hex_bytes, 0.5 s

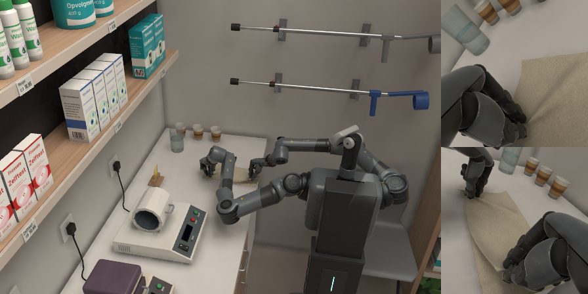R 168 1285 1747, -29 96 -7, -55 -11 83, 0, tips 16 39 125, 24 52 125, 6 53 125, -13 41 61. L -56 1310 1805, -1 100 2, 50 2 -86, 0, tips 16 -35 124, 24 -50 125, 6 -50 125, -13 -40 64. Camera 2238, 0 54 84, 100 0 0

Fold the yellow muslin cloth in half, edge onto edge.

801800800800800800FFF80080080080080080080080080080080080083E8116E0800800800FFF8008008008008008008008008007FF7F37E5
